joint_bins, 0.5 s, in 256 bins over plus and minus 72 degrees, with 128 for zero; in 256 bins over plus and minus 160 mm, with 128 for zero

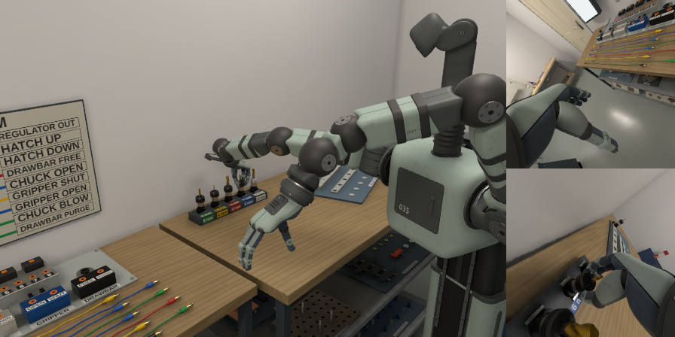R joints 103 46 -36 37 31 -71 74, 286 -743 943, -2 1 -100, -92 -40 1, 24, tips 6 21 104, 21 57 105, 4 57 105, -9 36 47. L joints 153 1 32 91 32 -25 0, 570 72 1155, 0 0 -100, -100 0 0, 81, tips 13 10 103, 18 -89 104, 3 -89 105, -11 -90 102. Torso joints 742. Base. Camera 872 690 1579, -38 -86 -35, -91 42 -3

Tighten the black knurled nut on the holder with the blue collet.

128 128 128 128 128 128 128 82 116 104 137 130 140 132 128 140 133 128 128 128 128 128 128 128 128 128 128 255 128 128 128 128 128 128 128 128 128 128 128 128 128 128 128 128
